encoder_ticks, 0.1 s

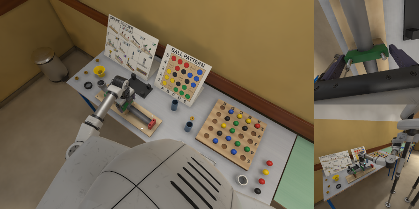R joints -103 80 92 106 101 91 -78, 559 369 853, 0 1 -100, 97 -26 0, 105. Torso joints 666. Base. Camera 188 20 1770, 42 18 -89, 37 -93 -1
880,2953,3099,3252,3200,3078,1159,105,666,0,0,2048

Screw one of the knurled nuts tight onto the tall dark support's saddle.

880,2957,3094,3253,3195,3082,1158,105,666,0,0,2048
